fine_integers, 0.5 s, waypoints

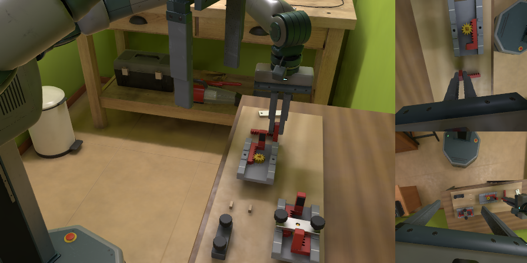R 596 89 351, 0 0 -100, 0 100 0, 128. L 603 424 56, 0 0 -100, -94 -33 -1, 13. Base. Camera 836 -337 608, -42 69 -59, 85 52 -1
59646,8865,35094,-2,-31396,38,12800,60253,42404,5585,-25564,18186,-47,1272,0,0,0

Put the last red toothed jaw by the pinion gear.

59622,8850,35115,1,-31406,18,12800,60526,41250,12784,-23190,21256,86,0,0,0,0
